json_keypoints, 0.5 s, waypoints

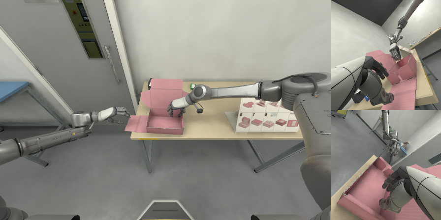R 623 -68 104, 17 4 -98, 8 99 5, 30, tips 15 28 134, 25 75 135, 6 75 135, -11 75 131. L 596 262 90, 25 -60 -76, -29 70 -65, 49, tips 13 -18 134, 25 -83 136, 7 -83 135, -11 -84 131. Base. Head 0 45. Camera 138 1 637, 70 0 -71, 0 -100 0
{"right": {"points": [602.3, -72.3, 222.4, 620.7, -92.6, 102.9, 624.9, -42.8, 105.6], "thumb": [15.0, 28.5, 133.6], "index": [25.1, 74.5, 135.1], "middle": [6.2, 75.0, 135.0], "ring": [-11.3, 75.0, 131.1]}, "left": {"points": [567.0, 334.4, 180.6, 586.4, 286.1, 67.2, 606.5, 237.9, 112.1], "thumb": [13.2, -18.1, 134.3], "index": [24.5, -83.2, 135.8], "middle": [6.8, -83.3, 135.4], "ring": [-11.1, -84.0, 131.3]}, "base": [0.0, 0.0, 0.000], "head": [0.000, 0.784]}

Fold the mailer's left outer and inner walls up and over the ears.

{"right": {"points": [597.5, -60.8, 221.4, 620.3, -80.7, 102.7, 626.1, -31.6, 105.9], "thumb": [14.3, 27.9, 134.1], "index": [25.1, 73.4, 134.9], "middle": [6.4, 74.1, 135.3], "ring": [-11.4, 74.8, 131.1]}, "left": {"points": [587.7, 377.9, 127.6, 603.9, 313.8, 21.7, 615.8, 269.0, 73.3], "thumb": [13.7, -17.8, 134.3], "index": [24.5, -83.3, 135.8], "middle": [7.0, -84.1, 136.1], "ring": [-11.1, -84.2, 131.3]}, "base": [0.1, 0.1, 0.000]}
